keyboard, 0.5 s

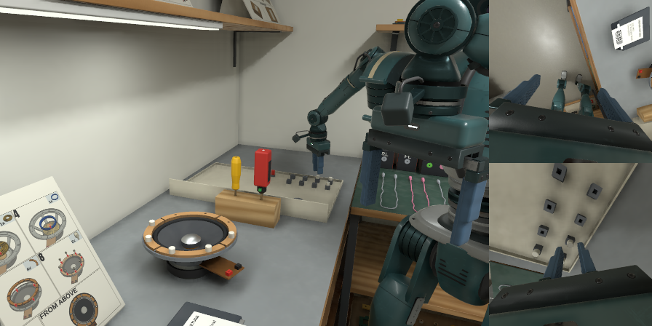R 297 466 1406, 9 100 2, -26 0 97, 28. L 201 188 412, 0 100 0, -55 0 83, 110. Base. Camera 524, 1 30 95, 100 -2 0

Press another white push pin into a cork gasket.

R> f12 w1 j1
